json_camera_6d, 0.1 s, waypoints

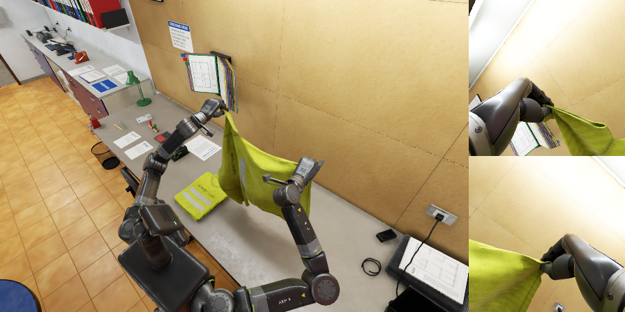R 301 42 977, 51 4 86, 36 -92 -16, 0, tips 16 39 125, 21 51 126, 5 47 126, -12 46 122, -28 88 110. L -41 -209 1109, 54 -4 84, -31 92 24, 0, tips 12 -43 124, 22 -50 126, 3 -51 126, -12 -47 122, -27 -49 109. Base. Camera 1359, -6 -73 -68
{"right": {"position": [0.301, 0.042, 0.977], "rotation": [-0.784, -0.389, 0.484, 0.356, -0.920, -0.164], "gripper": 0.000, "thumb": [0.016, 0.039, 0.125], "index": [0.021, 0.051, 0.126], "middle": [0.005, 0.047, 0.126], "ring": [-0.012, 0.046, 0.122], "little": [-0.028, 0.088, 0.110]}, "left": {"position": [-0.041, -0.209, 1.109], "rotation": [0.784, 0.389, -0.483, -0.309, 0.920, 0.240], "gripper": 0.000, "thumb": [0.012, -0.043, 0.124], "index": [0.022, -0.050, 0.126], "middle": [0.003, -0.051, 0.126], "ring": [-0.012, -0.047, 0.122], "little": [-0.027, -0.049, 0.109]}, "base": [0.000, 0.000, 0.000]}

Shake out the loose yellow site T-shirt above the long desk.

{"right": {"position": [0.300, 0.041, 0.977], "rotation": [-0.783, -0.389, 0.485, 0.355, -0.920, -0.164], "gripper": 0.000, "thumb": [0.021, 0.079, 0.101], "index": [0.018, 0.025, 0.113], "middle": [0.005, 0.036, 0.119], "ring": [-0.012, 0.047, 0.122], "little": [-0.028, 0.089, 0.110]}, "left": {"position": [-0.041, -0.209, 1.109], "rotation": [0.784, 0.389, -0.483, -0.309, 0.920, 0.240], "gripper": 0.000, "thumb": [0.021, -0.081, 0.101], "index": [0.018, -0.026, 0.113], "middle": [0.005, -0.037, 0.119], "ring": [-0.012, -0.047, 0.122], "little": [-0.027, -0.049, 0.109]}, "base": [0.000, 0.000, 0.000]}
